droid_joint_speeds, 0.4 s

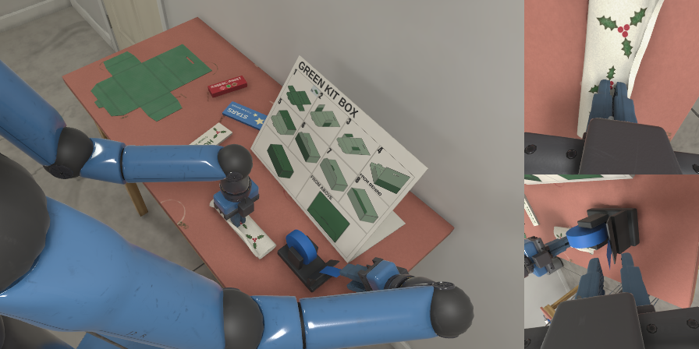R joints 32 23 70 38 -114 -25, 496 -330 140, -2 67 -74, 2 -74 -67, 23. L joints -35 12 76 0 -89 -53, 427 -31 31, -1 0 -100, -100 -3 1, 6. Torso joints 844. Camera 164 -470 919, 36 46 -81, 79 -61 0

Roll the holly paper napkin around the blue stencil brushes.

[0.00, 0.00, 0.00, 0.00, 0.00, 0.00, 0.75, 0.02, 0.04, -0.06, 0.00, 0.02, -0.02, 0.91, 0.000]
